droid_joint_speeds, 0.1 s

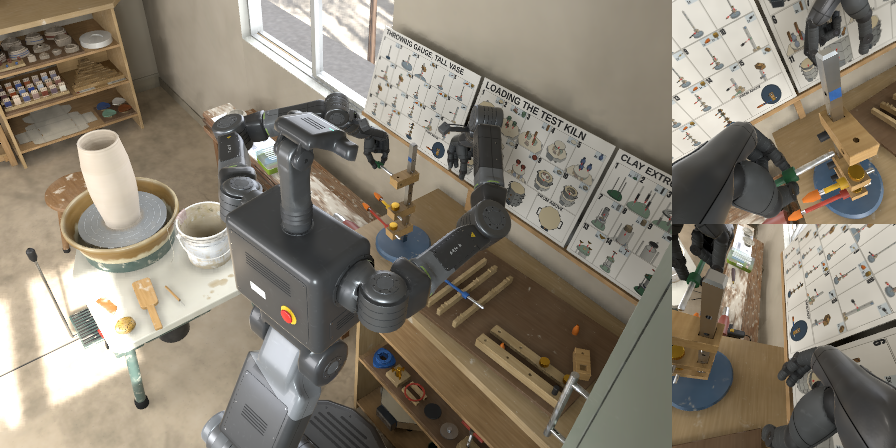R joints 89 6 -60 50 76 -84 -12, 602 -3 311, -11 -10 -99, 60 79 -15, 55, tips 15 12 125, 24 82 126, 7 82 126, -10 40 66, -21 39 59. L joints 81 58 -68 108 77 -67 42, 497 203 283, -5 -25 -97, -98 22 0, 4, tips 16 -33 124, 16 -60 125, 7 -45 63, -10 -43 56, -22 -42 50. Torso joints 383. Base. Camera -604 -685 1315, 53 51 -67, 69 -72 0

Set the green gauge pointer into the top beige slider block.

[0.00, 0.00, 0.00, -0.01, 0.00, 0.00, 0.00, 0.43, 0.000, 0.000, 0.000, 0.000, 0.000, 0.000, 0.000, 0.000, 0.000, 0.000, 0.000, 0.000, 0.000, 0.000, 0.000, 0.03, -0.05, -0.01, -0.01, 0.01, -0.04, -0.12, 1.00, 0.000, 0.000, 0.000, 0.000, 0.000, 0.000, 0.000, 0.000, 0.000, 0.000, 0.000, 0.000, 0.000, 0.000, 0.000, 0.000, 0.000, 0.000, 0.00]
